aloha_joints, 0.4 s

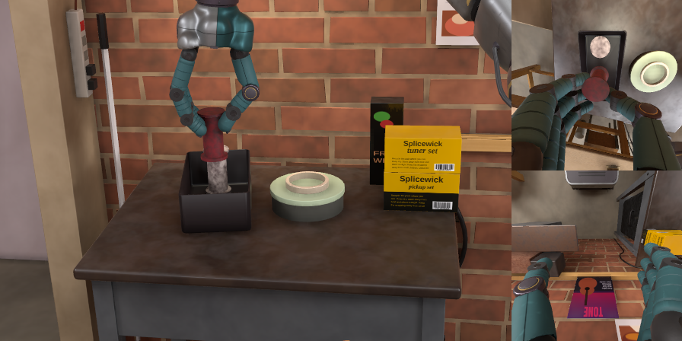R joints -27 43 -5 84 -17 62 -58, 715 47 1234, 0 0 -100, 0 100 0, 202, tips 0 -119 232, 37 116 235, 0 116 235, -37 116 235. L joints 24 42 -27 64 -3 60 60, 641 780 1141, -3 10 -99, 18 -98 -10, 25, tips 0 27 232, 37 -26 235, 0 -26 235, -37 -21 233. Torso joints 255. Camera -938 386 1690, 91 18 -38, 17 -98 -4
[0.416, 0.738, -0.470, 1.112, -0.046, 1.056, 1.046, 0.12, 0.000, 0.027, 0.232, 0.037, -0.026, 0.235, 0.000, -0.026, 0.235, -0.037, -0.021, 0.233, -0.463, 0.750, -0.091, 1.458, -0.295, 1.088, -1.021, 1.00, 0.000, -0.119, 0.232, 0.037, 0.116, 0.235, 0.000, 0.116, 0.235, -0.037, 0.116, 0.235, 0.255]

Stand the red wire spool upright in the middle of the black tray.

[0.436, 0.753, -0.456, 1.149, -0.033, 0.984, 1.023, 0.05, 0.000, 0.018, 0.229, 0.037, -0.019, 0.233, 0.000, -0.019, 0.233, -0.037, -0.021, 0.233, -0.463, 0.752, -0.091, 1.455, -0.295, 1.090, -1.021, 1.00, 0.000, -0.119, 0.232, 0.037, 0.116, 0.235, 0.000, 0.116, 0.235, -0.037, 0.116, 0.235, 0.255]
